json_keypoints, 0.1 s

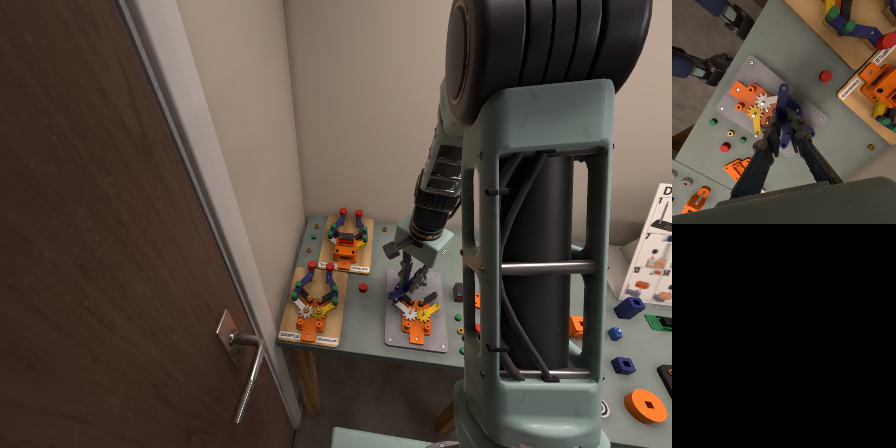R 440 35 896, 0 0 -100, 59 81 0, 14. Base. Camera -1 147 1537, 68 10 -73, 14 -99 0
{"arm": {"points": [440.6, 35.2, 1015.6, 430.1, 21.5, 895.7, 450.1, 49.0, 895.6]}, "base": [0.0, 0.0, 0.000]}

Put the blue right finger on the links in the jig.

{"arm": {"points": [445.5, 27.1, 1015.7, 439.1, 14.4, 895.7, 452.1, 39.9, 895.7]}, "base": [0.0, -0.1, 0.000]}
